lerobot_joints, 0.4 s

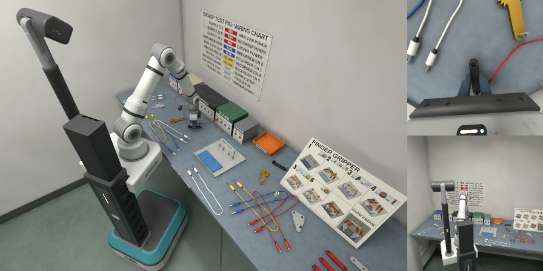R joints 22 36 121 -1 23 46, 478 -167 23, 1 -1 -100, 92 40 0, 19. Torso joints 519. Base. Camera -568 -684 1015, 67 29 -68, 40 -92 1
{"j1.pos": 21.6, "j2.pos": 36.0, "j3.pos": 120.6, "j4.pos": -1.1, "j5.pos": 22.8, "j6.pos": 45.8, "grip.pos": 17, "t1.pos": 519.0, "forward.pos": 0.0, "left.pos": 0.0, "turn_left.pos": 0.0}

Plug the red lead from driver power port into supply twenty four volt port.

{"j1.pos": 23.4, "j2.pos": 37.1, "j3.pos": 120.2, "j4.pos": 0.3, "j5.pos": 22.7, "j6.pos": 32.5, "grip.pos": 29, "t1.pos": 519.1, "forward.pos": 0.3, "left.pos": 0.0, "turn_left.pos": 0.0}
